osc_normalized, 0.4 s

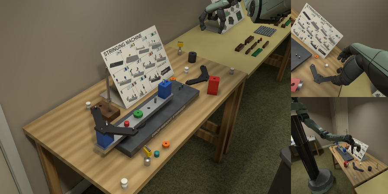R 791 -181 302, 0 0 -100, 78 63 0, 68, tips 20 13 149, 31 99 150, 8 100 150, -13 49 80. Base. Camera -418 601 895, 76 -27 -59, -33 -94 1

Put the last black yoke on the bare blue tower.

[0.001, 0.005, -0.268, 0.000, 0.000, 0.000, -0.17, 0.000, 0.000, 0.000, 0.000, 0.000, 0.000, 0.000, 0.000, 0.000, 0.000, 0.000, 0.000, 0.000, 0.000, 0.000]
